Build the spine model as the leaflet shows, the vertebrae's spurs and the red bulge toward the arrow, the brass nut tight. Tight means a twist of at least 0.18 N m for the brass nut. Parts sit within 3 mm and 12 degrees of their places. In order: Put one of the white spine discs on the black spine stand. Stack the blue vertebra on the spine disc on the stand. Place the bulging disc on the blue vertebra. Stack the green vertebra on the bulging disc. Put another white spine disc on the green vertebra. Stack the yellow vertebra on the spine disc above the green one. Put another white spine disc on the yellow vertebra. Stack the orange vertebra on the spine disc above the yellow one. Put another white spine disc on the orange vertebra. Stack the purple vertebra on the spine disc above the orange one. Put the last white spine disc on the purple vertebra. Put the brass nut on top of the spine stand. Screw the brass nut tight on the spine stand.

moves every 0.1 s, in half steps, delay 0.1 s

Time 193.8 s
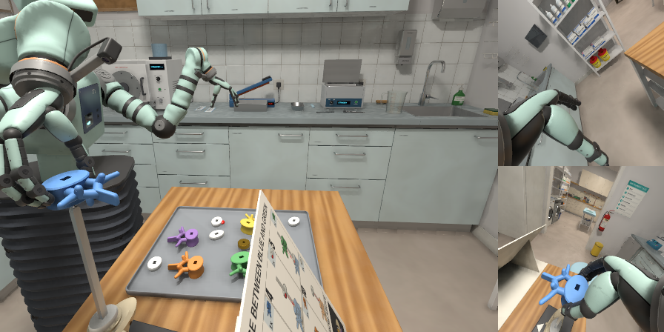C522 R449536319538591487469500405045t513508605i518565605m504565605e369519339 L476550538500600500402500482081t513510603i518411604m503410605e418567514

R497500502
R497502502
R497502502
R496502501
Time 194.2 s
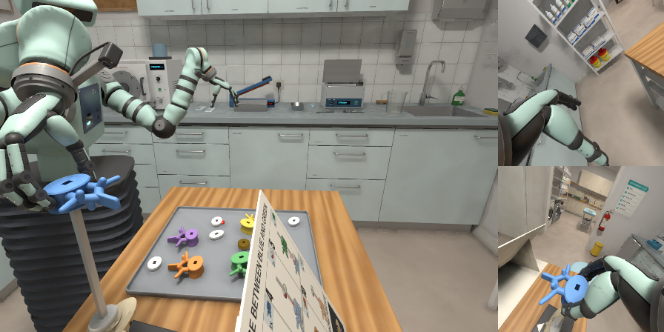C522 R449538319539591487469500405045t513508605i518565605m504565605e369519339 L476550538500600500402500482081t513510603i518411604m503410605e418567514

R496502501
R497500502
R497500502
R497502502
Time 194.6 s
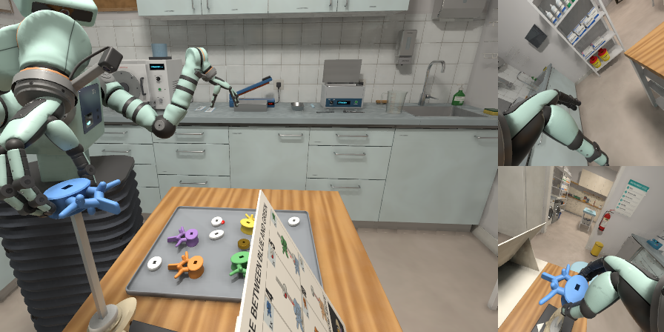C522 R449539319538591487469500405045t513508605i518565605m504565605e368519339 L476550538500600500402500482081t513510603i518411604m503410605e418567514

R497502502
R498502504
R497502502
R497502502
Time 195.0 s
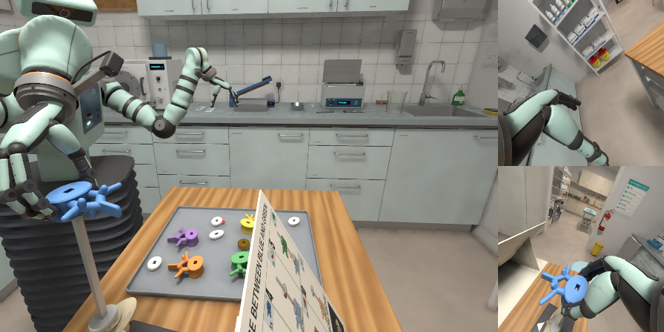C522 R449540319539591487469500405045t513508605i518565605m504565605e368520339 L476550538500600500402500482081t513510603i518411604m503410605e418567514

R497502502
R497502502
R497500502
R497502502
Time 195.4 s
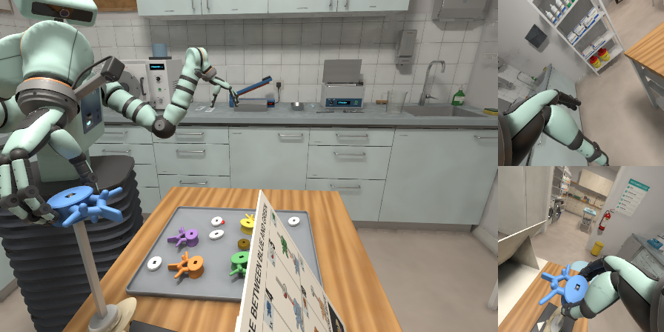C522 R449542319538591487469500405045t513508605i518565605m504565605e368520339 L476550538500600500402500482081t513510603i518411604m503410605e418567514

R497504502
R497506502t502515499
R497508502
R496508501
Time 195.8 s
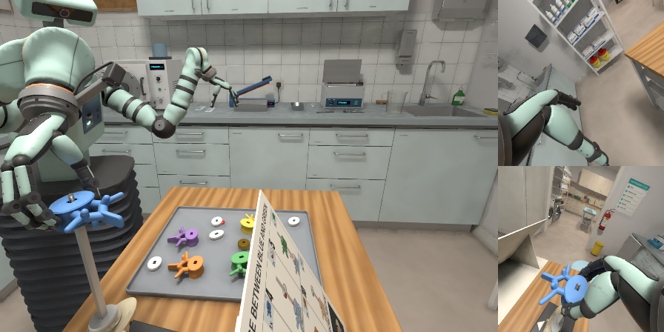C522 R449544319538591487469500405045t513508605i518565605m504565605e368521339 L476550538500600500402500482081t513510603i518411604m503410605e418567514

R498506501
R498506501
R497508502
R497508502e499512498
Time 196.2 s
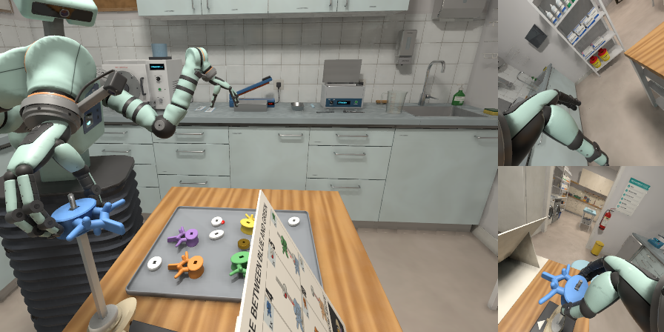C522 R449546319538591487469500405045t514508605i518565605m504565605e367521339 L476550538500600500402500482081t513510603i518411604m503410605e418567514

R498506501e503520498
R498506501e503520498
R497508502e502514499
R497510502e500508500
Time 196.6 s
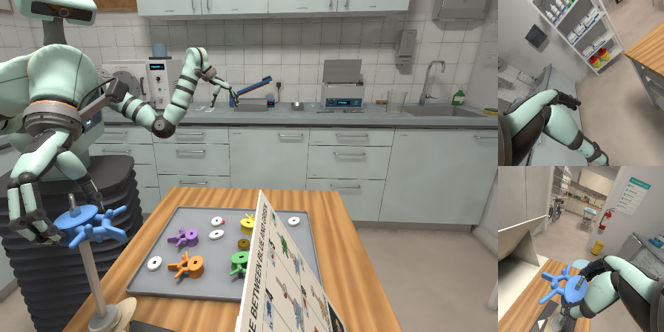C522 R449549319538591487469500405045t514508605i518565605m504565605e368525338 L476550538500600500402500482081t513510603i518411604m503410605e418567515

R498508501e500506500
R497506502
R497506502
R497508502
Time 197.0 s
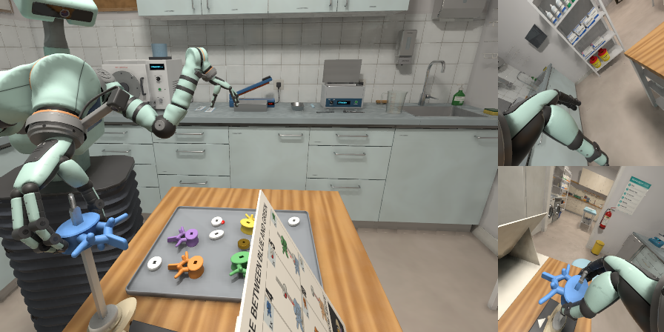C522 R449551319539591487469500405045t514508605i518565605m504565605e367526338 L476550538500600500402500482081t513510603i518411604m503410605e418567514

R497506502t500516498m500496499
R497506502
R498506501
R498506501
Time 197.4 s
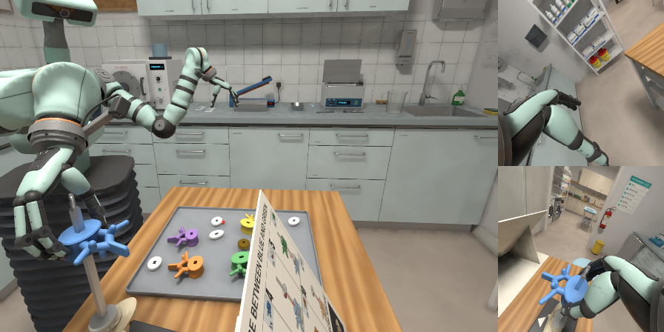C522 R449554319539591487469500405045t513508605i518565605m503565605e367527338 L476550538500600500402500482081t513510603i518411604m503410605e418567514

R497506502
R496508501
R497508500
R498508501
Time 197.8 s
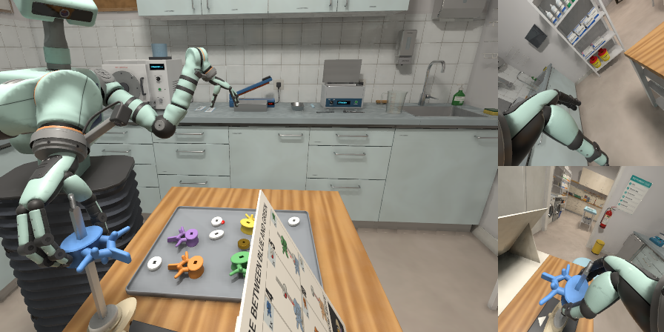C522 R449556319539591487469500405045t513508604i518565605m503565605e367528338 L476550538500600500402500482081t513510603i518411604m503410605e418567514

R497508502
R497506502
R498506501
R498508501
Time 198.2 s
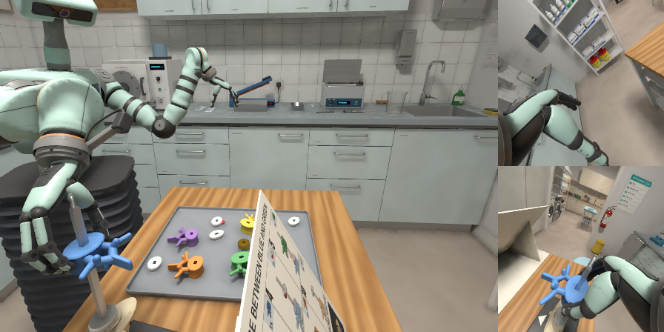C522 R449559319538591487469500405045t512508604i518565605m503565605e366528338 L476550538500600500402500482081t513510603i518411604m503410605e418567514

R497508502
R498506501
R498506501
R497504502
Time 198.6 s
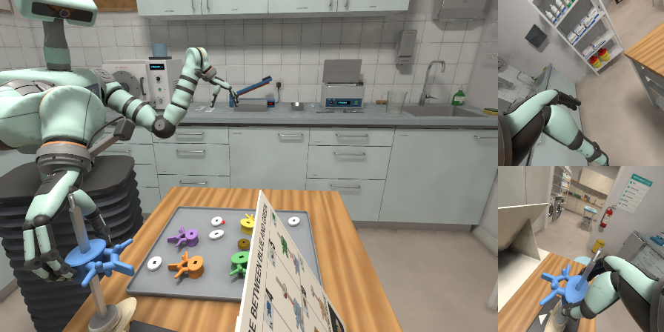C522 R449561319538591487469500405045t512508604i518565605m503565605e366529338 L476550538500600500402500482081t513510603i518411604m503410605e418567514

hold
hold
hold
R498498501
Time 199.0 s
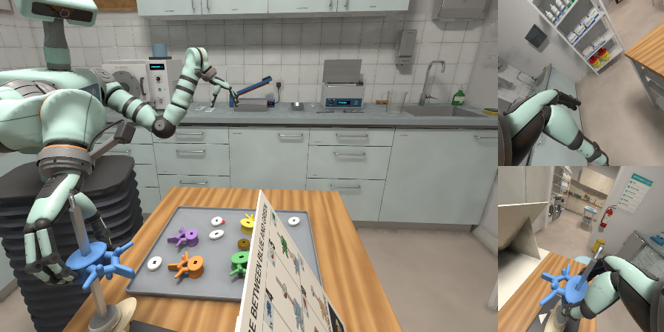C522 R449562319538591487469500405045t512508604i518565605m503565605e366529338 L476550538500600500402500482081t513510603i518411604m503410605e418567514

R498504501
R497506502t503515499m500495499
R497508502
R498508501
